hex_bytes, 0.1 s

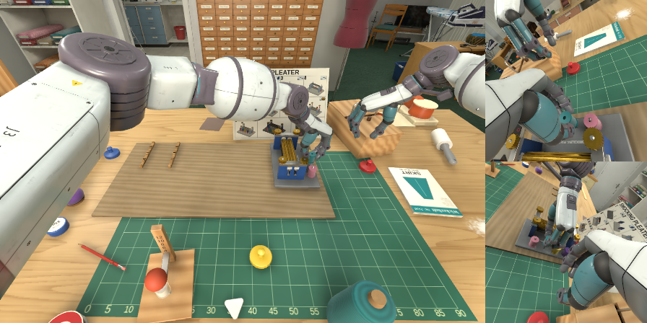R 420 418 625, 0 100 0, -94 0 34, 30, tips 21 32 153, 34 83 155, 9 83 154. L 248 496 605, 0 100 0, -94 0 -34, 17, tips 21 -39 153, 34 -76 155, 9 -77 154. Base. Head 0 41. Camera 584, 0 66 75, 100 0 0

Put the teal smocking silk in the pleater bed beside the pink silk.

800800800800800800BD68008008008008008008008008007FB7FF859800800800FA9800800800800800800800800800800800800800800
